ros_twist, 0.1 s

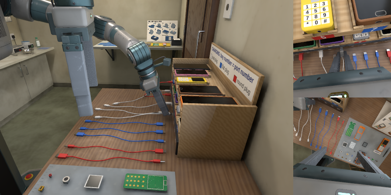R 465 -355 253, 0 0 -100, 0 -100 0, 128. L 714 -110 35, 39 -10 -91, -26 -97 0, 15. Camera 524 -717 416, 16 88 -45, 98 -18 0

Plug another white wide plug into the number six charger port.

right_twist: {linear: {x: 0.000, y: 0.000, z: 0.000}, angular: {x: 0.00, y: 0.00, z: 0.00}}
right_gripper: {position: 0.128}
left_twist: {linear: {x: 0.012, y: 0.001, z: 0.012}, angular: {x: 0.00, y: 0.00, z: 0.00}}
left_gripper: {position: 0.000}
